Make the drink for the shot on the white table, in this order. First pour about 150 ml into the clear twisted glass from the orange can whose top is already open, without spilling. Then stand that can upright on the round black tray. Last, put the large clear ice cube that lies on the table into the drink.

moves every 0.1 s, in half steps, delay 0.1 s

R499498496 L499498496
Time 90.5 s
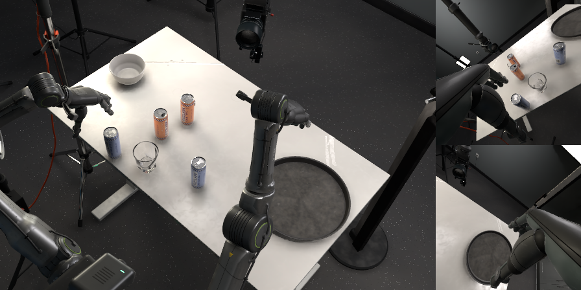C552 R561779474500600500568500574114t518487647i525624648m505625649r485625645l467623622e536791401 L419812505500600500432500426114t518513647i525376648m505376649r485375645l467377622e330789450

R499496496 L499496496
R499490496e497490499 L499490496e502490503
R499480496e498482501 L501480497e502480503
R501468494e501472502 L501468497e502468503
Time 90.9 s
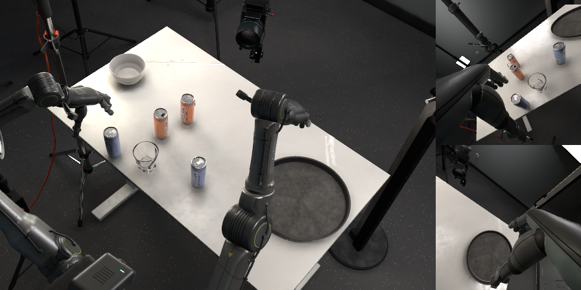C552 R561778474500600500568500574114t518487647i525624648m505625649r485625645l467623622e536790401 L419811505500600500432500426114t518513647i525376648m505376649r485375645l467377622e330789450

R501458494e499460503 L501458497e502458503
R501450494e497450499 L499448496e503450501
R499440496e489434495 L499438496e506440494
R499434496e482424491 L499432496e508432490
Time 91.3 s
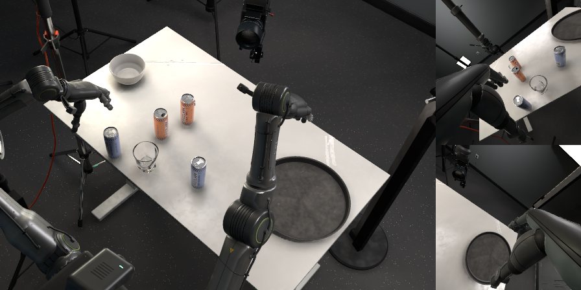C552 R561771473500600500568500574114t518487647i525624648m505625649r485625645l467623622e536784401 L419804505500600500432500426114t518513647i525376648m505376649r485375645l467377622e330782450

R499436496e486430493 L499434496e507436493
R498438494e489434495 L499436496e505438497
R499444496e496442501 L501442497e503444501
R501444497e494442499 L502444499e504444502
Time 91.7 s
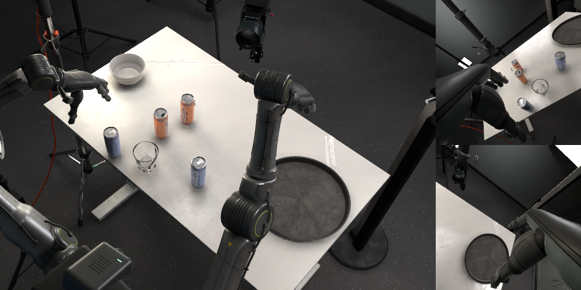C552 R561761473500600500568501574114t518487647i525624648m505625649r485625645l467623622e534772400 L419793505500600500432500426114t518513647i525376648m505376649r485375645l467377622e331772448

R499446496e499448503 L501446497e501448504
R499444496e498446501 L499444496e501446504
R500442493e498444501 L499442496e502444503
R501442494e494440499 L499440496e503442501
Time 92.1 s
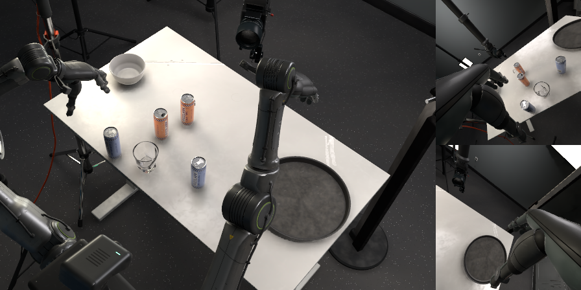C552 R561751474500600500568500574114t518487647i525624648m505625649r485625645l467623622e534763400 L419784505500600500432500426114t518513647i525376648m505376649r485375645l467377622e331763448

R501444494e497444499 L499442496e504444502
R499444496e496442501 L499442496e503444501
R499446496e499448503 L499446496e502446503
R499444496e496444501 L501444497e502444503
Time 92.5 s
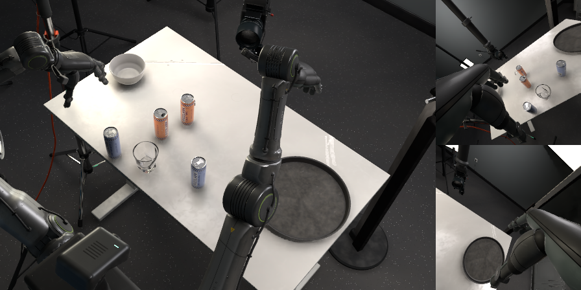C552 R561742474500600500568500574114t518487647i525624648m505625649r485625645l467623622e534753400 L419775505500600500432500426114t518513647i525376648m505376649r485375645l467377622e331753448

R498444494e496444501 L501442497e502444503
R498446494e498446501 L501444497e502446503
R500446493e498446501 L499444496e502446503
R501446494e498446501 L499446496e502446503
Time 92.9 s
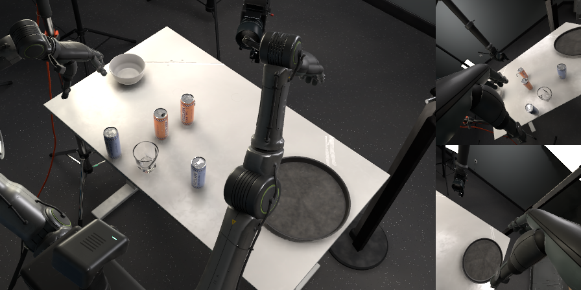C552 R561733474500600500568500574114t518487647i525624648m505625649r485625645l467623622e534744400 L419766506500600500432500426114t518513647i525376648m505376649r485375645l467377622e331744448

R501444494e494442499 L499442496e503444501
R499446496e496444501 L499444496e502446503
R498446494e498446501 L499444496e502446503
R498446494e498446501 L499444496e502446503
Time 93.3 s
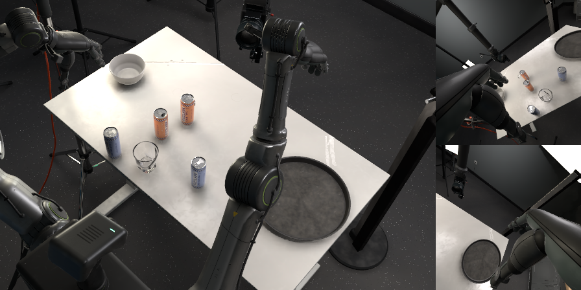C552 R561724474500600500568500574114t518487647i525624648m505625649r485625645l467623622e534735400 L419757506500600500432500426114t518513647i525376648m505376649r485375645l467377622e331735448

R499446496e498446501 L499446496e502446503
R501446494e497444499 L499444496e502444503
R501448494e502450503 L499448496e502448506
R500456493e509464511 L499454496e497456514
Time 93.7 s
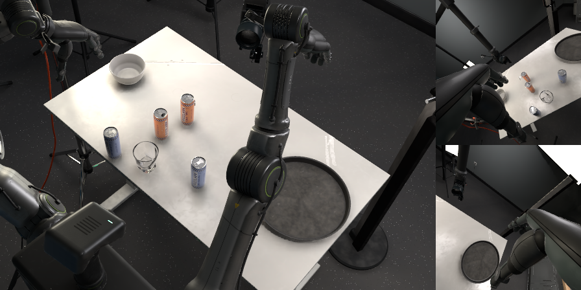C552 R561715474500600500568500574114t518487647i525624648m505625649r485625645l467623622e535726400 L419748506500600500432500426114t518513647i525376648m505376649r485375645l467377622e331726449

R500466493e509474511 L501464494e497466514
R499478496e504482507 L502474496e498476508
L501486497
hold
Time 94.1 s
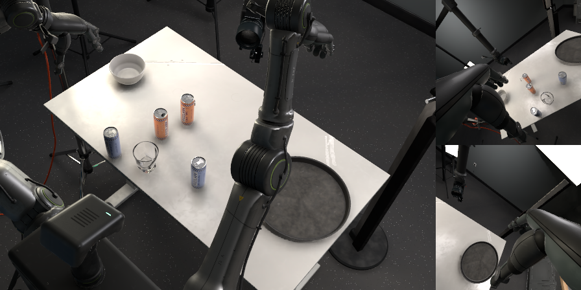C552 R561709474500600500568500574114t518487647i525624648m505625649r485625645l467623622e537722401 L419742506500600500432500426114t518513647i525376648m505376649r485375645l467377622e330720450

hold
hold
hold
hold
hold
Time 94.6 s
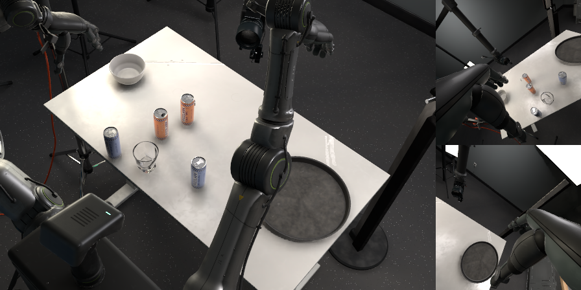C552 R561709474500600500568500574114t518487647i525624648m505625649r485625645l467623622e537721401 L419742506500600500432500426114t518513647i525376648m505376649r485375645l467377622e330719450

hold
L497496499
L498494504501500497500
L495492511499502496500
L494490516500502493500
L491490523499502491500
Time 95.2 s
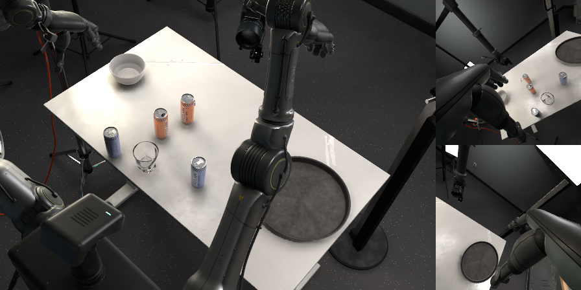C552 R561709474500600500568500574114t518487647i525624648m505625649r485625645l467623622e537721401 L418741507501600500432500427114t518513647i525376648m505376649r485375645l467377622e330720451

L490488528499502488500
L489488534498502487500
L488488539498502487500
L487490545498502487500
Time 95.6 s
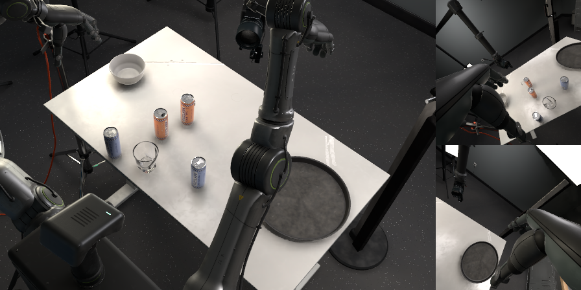C552 R561709474500600500568500574114t518487647i525624648m505625649r485625645l467623622e537721401 L417740512507600499431504427114t518513647i525376648m505376649r485375645l467377622e328726457

L485492549497502485500
L484496554496502483500
L482500560495502482500
L481504566493502483500
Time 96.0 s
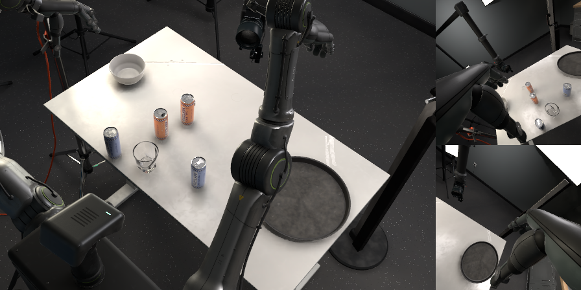C552 R561709474500600500568500574114t518487647i525624648m505625649r485625645l467623622e537721401 L415739520516599497431509428114t518513647i525376648m505376649r485375645l467377622e328733465

L481510568492500481500
L480516571492500481500
L481524573491502480500
L484534576489502481500
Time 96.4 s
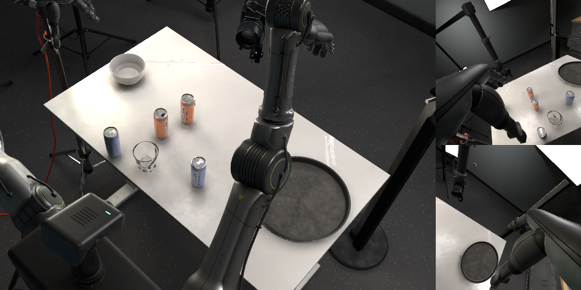C552 R561709474500600500568500574114t518487647i525624648m505625649r485625645l467623622e537721401 L413740532527596492432513428114t518513647i525376648m505376649r485375645l467377622e329743474

L487542578489502481500
L492550578487502480500
L496558577487502480500
L502566575485502481500
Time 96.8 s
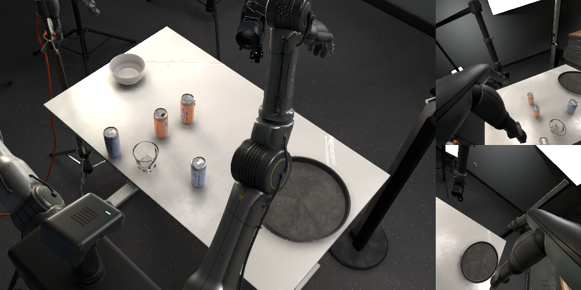C552 R561709474500600500568500574114t518487647i525624648m505625649r485625645l467623622e537721401 L411746546538591485432516428114t518513647i525376648m505376649r485375645l467377622e332754484

L507574572484504484500
L515580569483504485500
L522586565483506485500
L528592560480506485500
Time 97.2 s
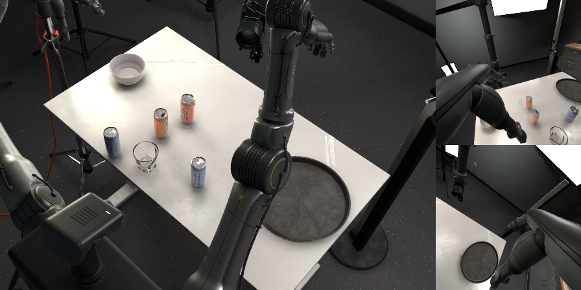C552 R561709474500600500568500574114t518487647i525624648m505625649r485625645l467623622e537721401 L412758559547585475433517428114t518513647i525376648m505376649r485375645l467377622e339768494

L535596556480506485500
L542600549481506486500
L548600543481506489500
L552602535481506489500
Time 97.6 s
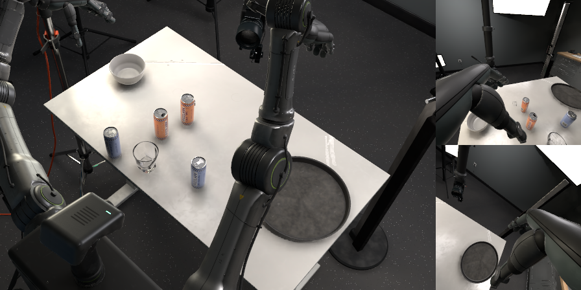C552 R561709474500600500568500574114t518487647i525624648m505625649r485625645l467623622e537721401 L418773569554576464431514429114t518513647i525376648m505376649r485375645l467377622e350781502

L557600527480508492500
L559600520482508491500
L561596512483508492500
L562592506483508492500
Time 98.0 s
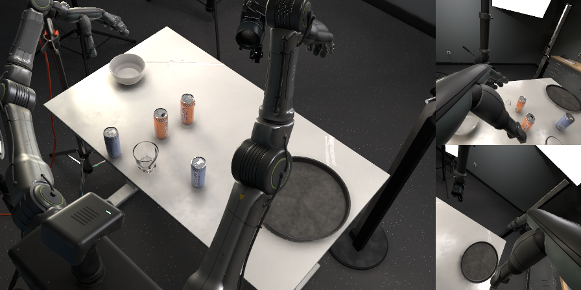C552 R561709474500600500568500574114t518487647i525624648m505625649r485625645l467623622e537721401 L427790575556568453429510430114t518513647i525376648m505376649r485375645l467377622e362792508

L562586499482508495500
L562580495484510494500
L559576492485510496500
L555570489486508497500
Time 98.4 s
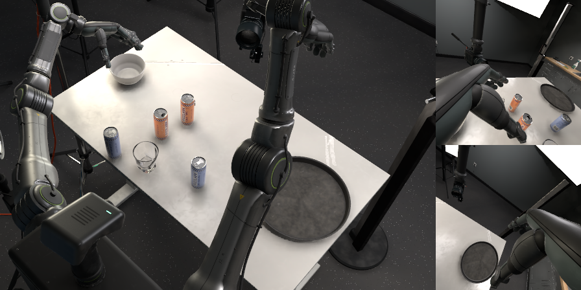C552 R561709474500600500568500574114t518487647i525624648m505625649r485625645l467623622e537721401 L438805576556560443426506433114t518513647i525376648m505376649r485375645l467377622e373801511

L552560487489506498500
L547552483489506498500
L541544482491506497500
L535536484492506498500
